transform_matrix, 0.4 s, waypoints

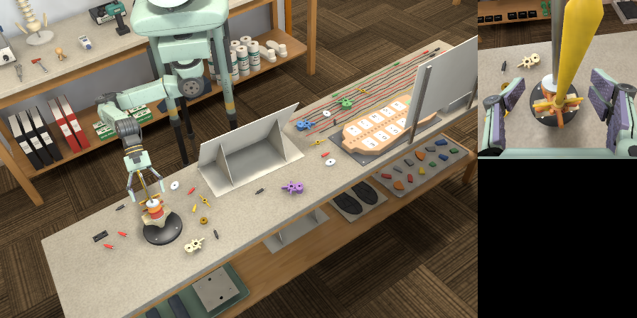R 767 -142 951, 70 21 -69, 32 -95 3, 90. Base. Camera 1714 262 2039, -70 -5 -71, 4 99 -11
matrix: 0.645 0.317 0.696 0.767 0.239 -0.948 0.211 -0.142 0.726 0.030 -0.687 0.951; gripper: 0.090
base: 0.000 0.000 0.000

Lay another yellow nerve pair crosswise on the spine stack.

matrix: 0.620 0.255 0.741 0.772 0.174 -0.967 0.188 -0.138 0.765 0.013 -0.644 0.945; gripper: 0.055
